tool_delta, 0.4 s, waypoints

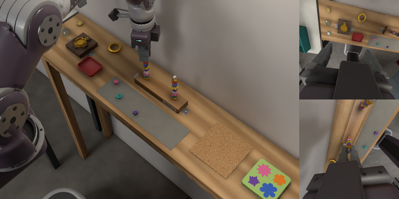R -52 838 792, 0 100 0, -22 0 -98, 13. L -271 718 938, 0 100 0, 72 0 -69, 94. Base. Camera 976, -4 80 60, 100 5 0

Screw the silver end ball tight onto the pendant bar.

R499501500500501597496 L500500500500500500500 B500500500
